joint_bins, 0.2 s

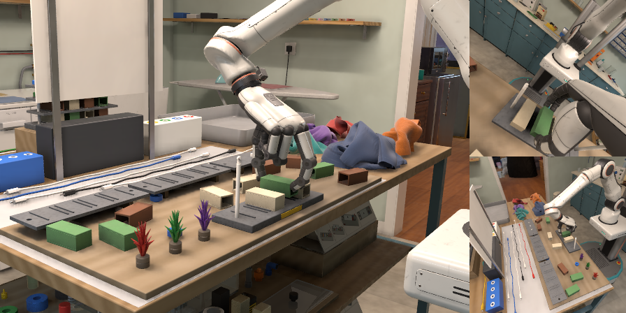R joints -5 32 89 -37 117 144, 521 27 931, 1 0 -100, -100 -1 -1, 69, tips 21 22 177, 33 113 178, 9 113 178, -14 61 80, -31 59 73. Torso joints 499. Base. Camera -74 975 1233, 59 -78 -23, -79 -61 3

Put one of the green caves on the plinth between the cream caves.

128 130 129 130 123 130 103 128 128 128 128 128 128 128 128 128 128 128 128 128 128 128 128 128 128 128
